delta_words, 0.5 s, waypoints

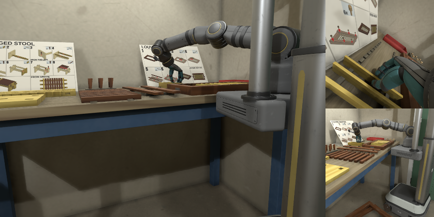R 69 57 1195, -5 98 21, 94 -3 35, 14, tips 13 26 104, 18 53 105, 3 52 105. Base. Camera 893, 0 17 99, 100 2 0

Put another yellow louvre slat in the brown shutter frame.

R down 1 away 1 close 1t500502500i500498500m500498500
